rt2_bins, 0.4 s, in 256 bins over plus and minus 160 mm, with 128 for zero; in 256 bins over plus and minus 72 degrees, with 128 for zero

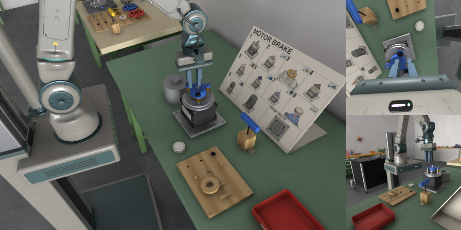R 475 -18 210, 0 0 -100, -100 5 0, 21. Base. Camera 247 -672 737, 15 70 -70, 95 -29 -8

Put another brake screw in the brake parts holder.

0 127 167 115 128 128 66 207 128 128 128
